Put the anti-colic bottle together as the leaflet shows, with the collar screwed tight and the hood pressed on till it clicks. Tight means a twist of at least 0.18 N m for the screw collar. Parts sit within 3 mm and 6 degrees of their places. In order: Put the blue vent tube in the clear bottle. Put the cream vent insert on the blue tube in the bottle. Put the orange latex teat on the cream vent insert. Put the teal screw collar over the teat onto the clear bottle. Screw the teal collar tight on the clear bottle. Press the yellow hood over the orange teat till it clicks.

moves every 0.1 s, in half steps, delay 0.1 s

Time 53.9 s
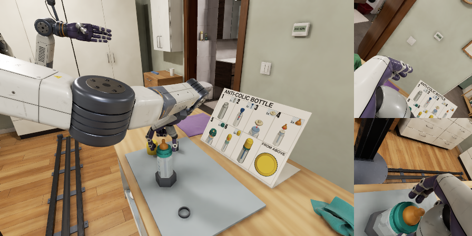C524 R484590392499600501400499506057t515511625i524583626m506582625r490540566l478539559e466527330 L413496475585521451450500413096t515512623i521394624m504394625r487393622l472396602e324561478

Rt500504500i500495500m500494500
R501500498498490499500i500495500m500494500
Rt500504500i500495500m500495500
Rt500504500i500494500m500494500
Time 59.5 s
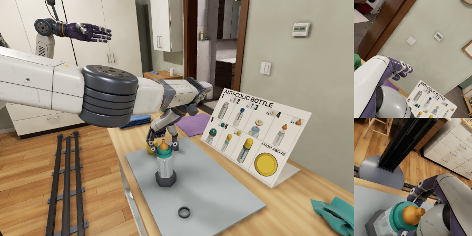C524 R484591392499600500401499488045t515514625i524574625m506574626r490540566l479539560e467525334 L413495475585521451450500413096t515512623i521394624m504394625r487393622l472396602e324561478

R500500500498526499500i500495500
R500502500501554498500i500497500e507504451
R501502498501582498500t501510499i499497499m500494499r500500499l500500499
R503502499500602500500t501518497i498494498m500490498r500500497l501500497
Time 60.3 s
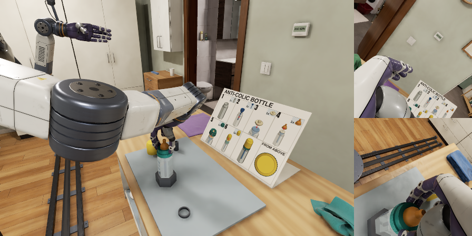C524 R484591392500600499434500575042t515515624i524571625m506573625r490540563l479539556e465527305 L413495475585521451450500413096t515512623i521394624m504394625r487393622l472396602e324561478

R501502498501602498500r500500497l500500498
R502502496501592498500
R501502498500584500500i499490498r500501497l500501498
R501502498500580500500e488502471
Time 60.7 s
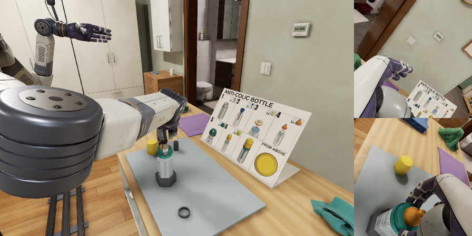C524 R485591392500600499495501600041t515515624i524570625m506573625r491540560l479539554e463524292 L413495475585521451450500413096t515512623i521394624m504394625r487393622l472396602e324561478

R501502498500580500500
R499502497499582497500r499501498l500501498
R501502498499590497500
R501502498499596497500
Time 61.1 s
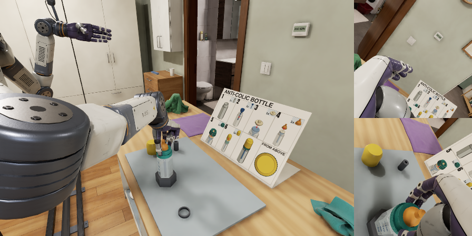C524 R485591392500600500547500589041t515515624i524570625m506573625r490541557l479541552e461528290 L413495475585521451450500413096t515512623i521394624m504394625r487393622l472396602e324561478

R503502499498604499500r500502499l500501500
R501502498498610499500e497552564
R500502500498616499500
R498502499498612499500
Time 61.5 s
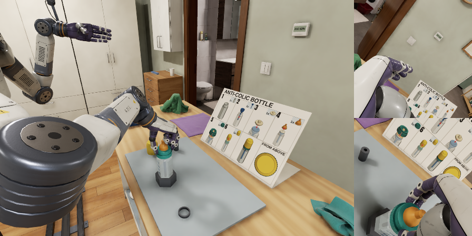C524 R485591392500600501592500538041t515515624i524570625m506573625r490543556l478542551e459538300 L413495475585521451450500413096t515512623i521394624m504394625r487393622l472396602e324561478

R498502499498596499500e494540586
R498502499498572499500t501516497i499493498m500490497
R498502499497540501500t500505499i499498499m500497499
R498502499497510501500t500499500i500501500m500501500
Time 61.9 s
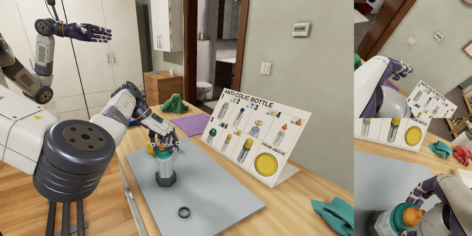C524 R485591392501600501598500481042t515515624i524570625m506573625r490543556l478542551e458544313 L413495475585521451450500413096t515512623i521394624m504394625r487393622l472396602e324561478

R498502499497478501500t500497500i500503500m500503500
R500500500498450499500t500495500i500505500m500505500
R500500500500422500500t500491500i500514500m500512500r500498504l501498502
R500500500500400500500t500495500i499514500m500509500r500499503l500499503e507454414
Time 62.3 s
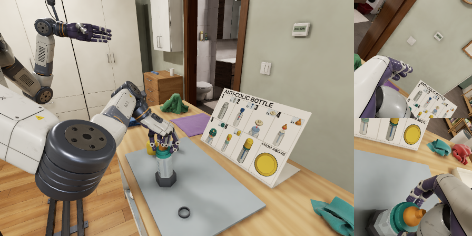C524 R485591392500600499600500500050t514511624i524575625m506577625r490543556l478542551e459542307 L413495475585521451450500413096t515512623i521394624m504394625r487393622l472396602e324561478

R501500498499388502500t501499500i500508500r500498507l501498505
R500498500502386501500t500502500i500501500r500500504
R500498500502392501500i500498500r500500504l500500502e506444444
R500498500502398501500r500500502l500500502e515434465
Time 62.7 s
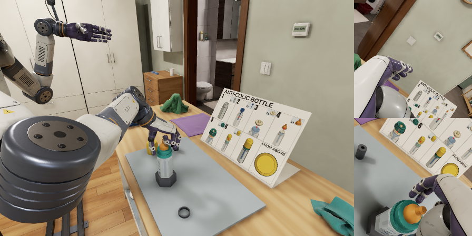C524 R485592392500600499575501566062t515508624i524586625m506585625r490541562l479540556e460532292 L413495474585521451450500413096t515512623i521394624m504394625r487393622l472396602e324561478

R502498501502406501500t500501500r500500502
R502498501502414501500r500500502l500500502
R502498501502422501500r500500502
R503498499502422501500r500499501l500500501
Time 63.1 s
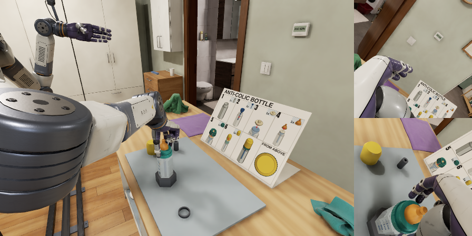C524 R484592392500600499523501597061t515509624i524585625m506585625r490541565l478540558e463522291 L413495475585521451450500413096t515512623i521394624m504394625r487393622l472396602e324561478

R502498501502420501500r500499501
R499500502502416501500
R499500502501408503500l501499501
R497500501499396502500
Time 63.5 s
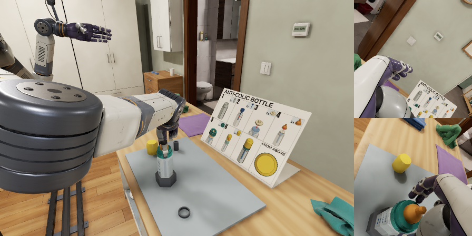C524 R485591392500600500470501595060t515509624i524585625m506585625r490540566l478540559e465525299 L413495475585521451450500413096t515512623i521394624m504394625r487393622l472396602e324561478

R499498502500386500500
R499498502500384500500e516498613
R500500500500384500500
R498500499498386499500t500504500i500496500m500496500e507480618
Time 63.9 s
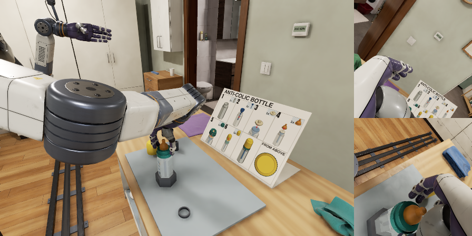C524 R484591392500600500413500550060t515509624i524585625m506585625r490540566l479539560e467526318 L413495475585521451450500413096t515512623i521394624m504394625r487393622l472396602e324561478

R499500497498402499500t500505500i500495500m500495500
R501498498498424499500t500505500i500495500m500495500
R501500498498456499500t500504500i500495500m500495500
R503500499496480498500t500504500i500495500m500495500
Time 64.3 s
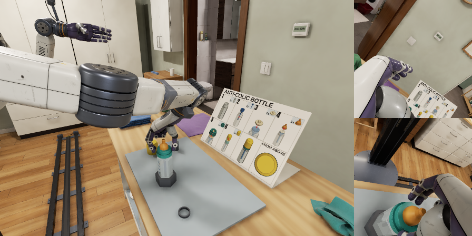C524 R484591392500600501400500492051t515514624i524579625m506580625r490540566l479539560e467523333 L413496475585521451450500413096t515512623i521394624m504394625r487393622l472396602e324561478

Rt500504500i500495500m500495500
R501500498498500499500t500504500i500495500m501495500
Rt500499500i500495500m501500500
Rt500505499i500498499m500498499
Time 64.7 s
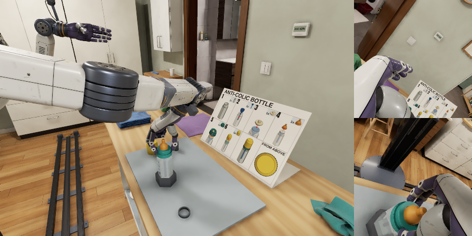C524 R484591392500600500401500488044t515515624i524574626m506575626r490540566l479539560e467523334 L413495475585521451450500413096t515512623i521394624m504394625r487393622l472396602e324561478

Rt501514498i499496499m500494498r500500497l500500498
Rt502522496i499493498m499491497
Ri499491498m500490497r500500497l501500497
R500500500500502500500t501521496i499490498m500488497r500500497l501501497
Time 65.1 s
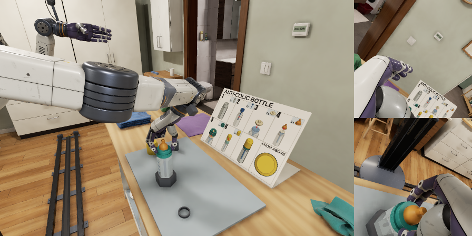C524 R484591392500600500401500488043t515517624i524574625m506576625r490540564l479539558e467523334 L413495475585521451450500413096t515512623i521394624m504394625r487393622l472396602e324561478

R500502500500520500500r500500497e504496484
R500502500500544500500r500500497l500500498
R502502501501574498500r500500497l500500498
R502502501501594498500
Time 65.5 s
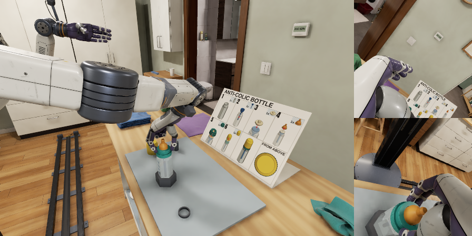C524 R484591392500600499400500506042t514517624i524573625m507576625r490540560l479539555e468523327 L413495475585521451450500413096t515512623i521394624m504394625r487393622l472396602e324561478

R503502499500606500500t503521496r500501497l500501498e496508390
R503502499500610500500
R503502499501610498500e489494391
R502502501501608498500r499501499l500501499
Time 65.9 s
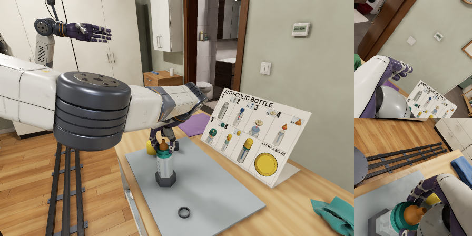C524 R484591392500600499435501576042t514517624i524573625m507576625r491541557l479540552e467524307 L413495475585521451450500413096t515512623i521394624m504394625r487393622l472396602e324561478

R501502498501600498500
R501502498501592498500e489476437
R503502499501584498500t503521496r500501499l500501499
R501502498500580500500
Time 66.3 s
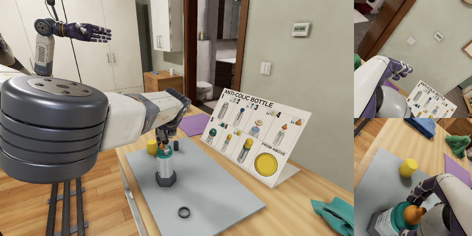C524 R485591392500600499485501599042t514517624i524573625m507576625r490542557l478541552e465520294 L413495475585521451450500413096t515512623i521394624m504394625r487393622l472396602e324561478

R500502500500576500500e486516472
R500502500500574500500e480544481
R501502498498574499500
R503502497498570499500
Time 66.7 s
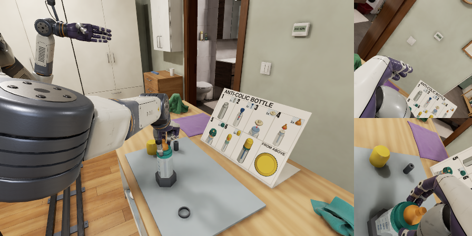C524 R485591392499600500540500592042t515517624i524573625m507576625r490542556l478542551e462525290 L413495475585521451450500413096t515512623i521394624m504394625r487393622l472396602e324561478

R503502499499562497500
R502502501498558499500
R500500500498554499500
R500500500500552500500
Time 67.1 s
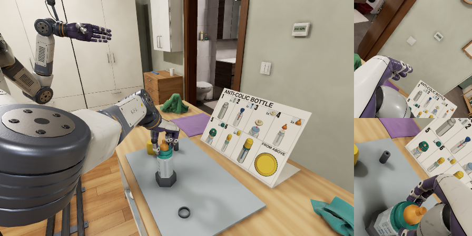C524 R485591392500600500570500572041t515517624i524573625m507574625r490542556l478542551e460531293 L413495475585521451450500413096t515512623i521394624m504394625r487393622l472396602e324561478

R500502500500552500500
R501502498500552500500
R501502498498552499500
R501502498498552499500e502520542
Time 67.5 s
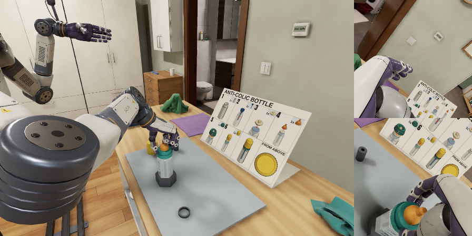C524 R485591392500600501590500544041t513517624i524573625m507575625r490542556l478542551e460537298 L413495475585521451450500413096t515512623i521394624m504394625r487393622l472396602e324561478

R501502498497554501500t506520496r500501500
R501502498499548502500
R502502496499536502500t509520496
R501500498500498500500
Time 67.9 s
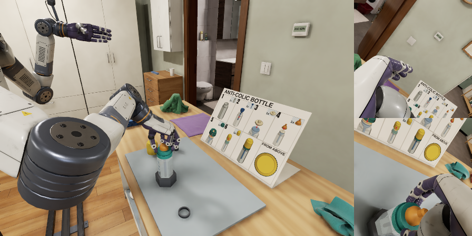C524 R485591393500600500599500511040t512518624i524571625m508575625r490543556l478542551e460540305 L413496475585521451450500413096t515512623i521394624m504394625r487393622l472396602e324561478

hold
hold
hold
hold
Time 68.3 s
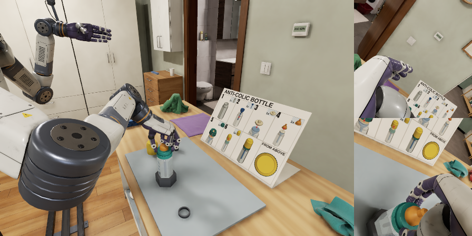C524 R485591392500600500599500517040t515518624i524572625m507575625r490543556l478542551e460540304 L413495474585521451450500413096t515512623i521394624m504394625r487393622l472396602e324561478

hold
R498500499500502500500t505518497i498493499m499490497
Rt502508499i499497500m499495499
R500498500t500499500i500501500m500501500
R499494502
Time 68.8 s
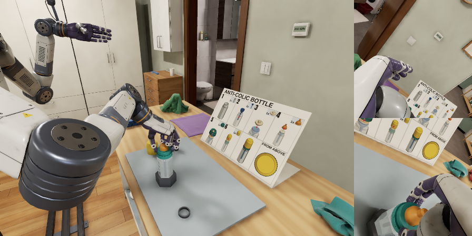C524 R485591392500600500599500517042t515517624i524573625m507575625r490543556l478542551e460540304 L413495475585521451450500413096t515512623i521394624m504394625r487393622l472396602e324561478

R496482509500500500500t501497500i500503500m500503500
R490470524502500501500t501496500i500504500m500504500
R477468555508500501500t500484500i500517500m500516500r500498503l501498502
R463478589516502502500t500487500m500514500r500497504l500499502e503512566
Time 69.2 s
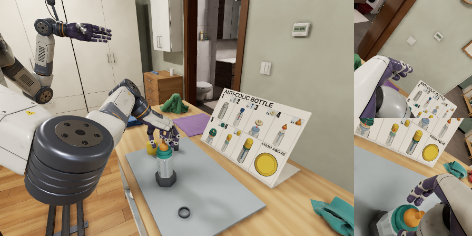C524 R483587397500600502599500517055t515511624i524579625m507582626r490543557l478542551e460540308 L413495474585521451450500413096t515512623i521394624m504394625r487393622l472396602e324561478

R450496616528502505500t500491500r500498506l501498506e492526577
R446514625536504506500t500498500l500499503e480540574
R443536626544504508500e467554564
R446552619547504507500r500500502l500499503e457562556
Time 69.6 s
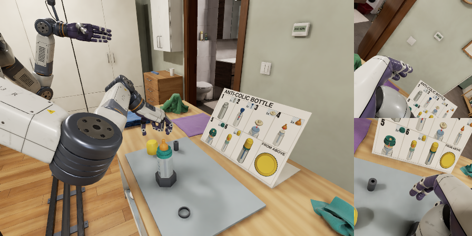C524 R473588421496597524599500514074t515502624i524591625m507592626r490540562l478540556e457546322 L413496475585521451450500413096t515512623i521394624m504394625r487393622l472396602e324561478

R453572604545504506500r500500502l501499503e447564543
R461584588542504504500r500500502e444562535
R474580558529502503500r500500502l500500502
R485566531517500501500
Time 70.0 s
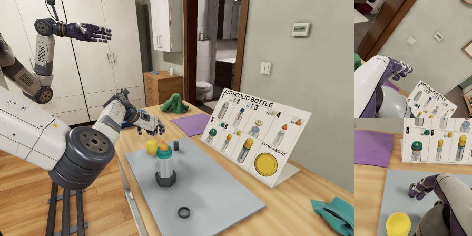C524 R465602440494588548599501512074t515502625i524591625m507592626r490540565l479539559e448558330 L413495475585521451450500413096t515512623i521394624m504394625r487393622l472396602e324561478

R494540508
hold
R501502498502502501500
hold
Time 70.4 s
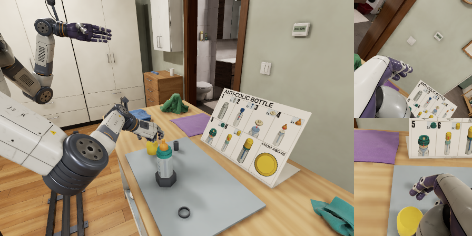C524 R464607441494586551599500512074t515502625i524591625m507592626r490540566l478539560e445560330 L413495475585521451450500413096t515512623i521394624m504394625r487393622l472396602e324561478

hold
R504510500
R509522499
R512540498
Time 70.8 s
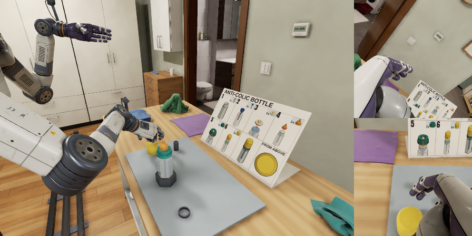C524 R465609441494586551599500512074t515502625i524591625m507592626r490540566l478539560e445561330 L413495475585521451450500413096t515512623i521394624m504394625r487393622l472396602e324561478

R511550500t500505500i500494500m500495500
R506544500
R502528501i500494500m500495500e497502503
R500514500t500504500i500494500m500495500
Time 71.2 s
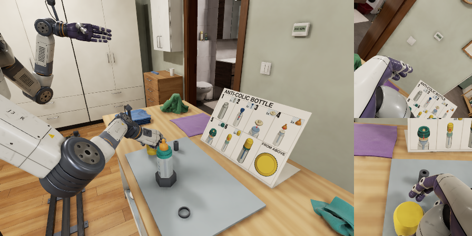C524 R466617441494586551599500512065t515506625i524585625m507587626r490540566l478539560e443562331 L413495475585521451450500413096t515512623i521394624m504394625r487393622l472396602e324561478

Rt500504500i500494500m500495500
Rt500504500i500494500m500495500
Rt500504500i500495500m500495500
Rt500504500i500495500m500495500
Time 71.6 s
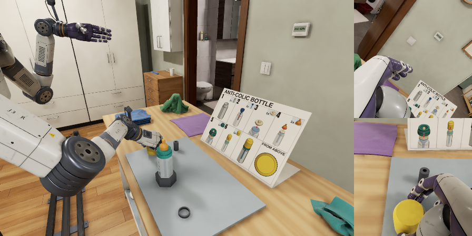C524 R467618441494586551599500512054t515510625i524578625m507581626r490540566l478539560e443562331 L413495475585521451450500413096t515512623i521394624m504394625r487393622l472396602e324561478

Rt500504500i500495500m500495500
Rt500499500i499501500m500494500
R500486496m500494500
R501464492t500507500i499497500m500497499l501500499
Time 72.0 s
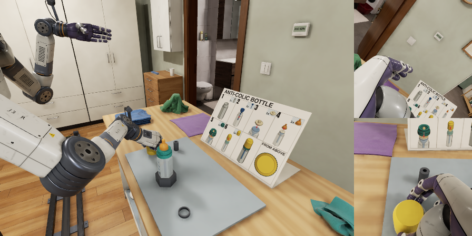C524 R466617441494586551599500512052t515509625i524577625m507576626r490540566l478539560e443562331 L413495475585521451450500413096t515512623i521394624m504394625r487393622l472396602e324561478

R510432476503502499500t501522498i499490499m499494498r500500498l501501498
R518404451504506500500t502533493i499485497m499489495r500500497l501500497e533474442
R526388426508508501500t502533492i499484496m499486495l501500497e538464418
R531386409508508501500t502533492i499482496m500483495r500500497l501500497e537460405
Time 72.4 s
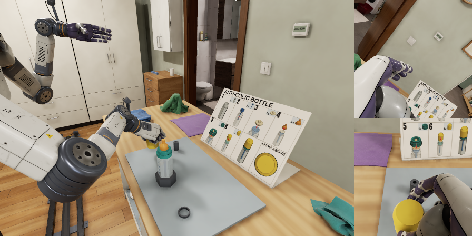C524 R469600433496584554600500509047t515514624i524576625m506576625r490540563l479539557e448558321 L413495475585521451450500413096t515512623i521394624m504394625r487393622l472396602e324561478

R536392398508510501500r500500497e530456398
R539396391508510501500l500500498e522452390
R541402387511510500500r500500497l500500498e512446384
R542410379511510500500e503440378
